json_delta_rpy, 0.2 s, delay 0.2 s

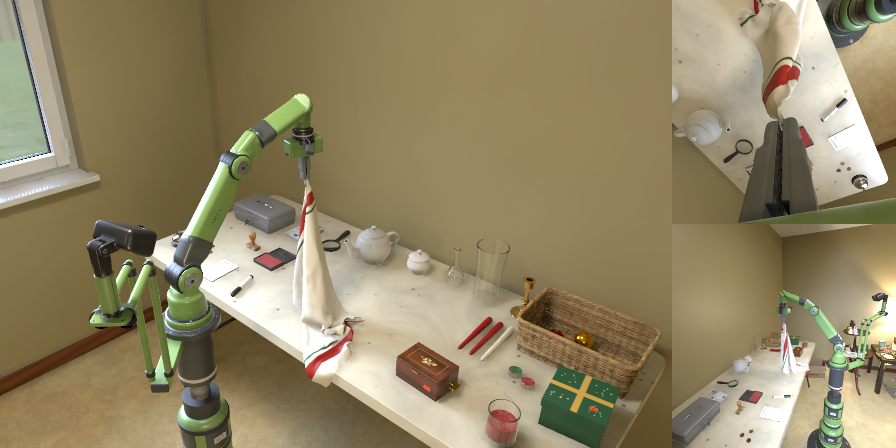R 329 301 489, 2 1 -100, -87 -49 -2, 2. Camera 363 -1301 1153, 3 89 -45, 100 -4 0

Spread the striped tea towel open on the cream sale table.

{"arm": {"position": {"x": -2.8, "y": 4.5, "z": -0.9}, "rotation": {"roll": -0.3, "pitch": -0.2, "yaw": 8.1}, "grip": 0.04}}
